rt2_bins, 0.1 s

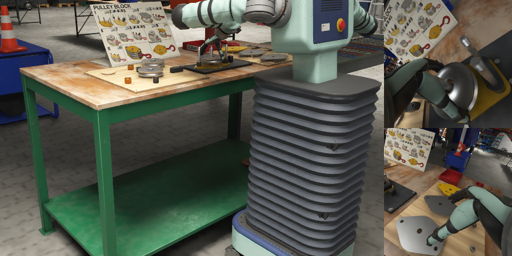R 407 -362 1026, -2 52 -85, 100 4 0, 81, tips 13 -10 103, 18 89 104, 3 90 105. L 485 45 896, 1 0 -100, -95 -30 -1, 81, tips 12 17 100, 18 -94 101, 3 -93 104. Base. Camera -826 1323 1248, 70 -62 -35, -66 -75 1

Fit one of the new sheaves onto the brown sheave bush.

0 128 128 128 128 128 128 0 128 128 128 128 128 128 128 128 128 128 128 126 118 124 128 1 128 128 128 128 128 128 128 128 128 128 128 128
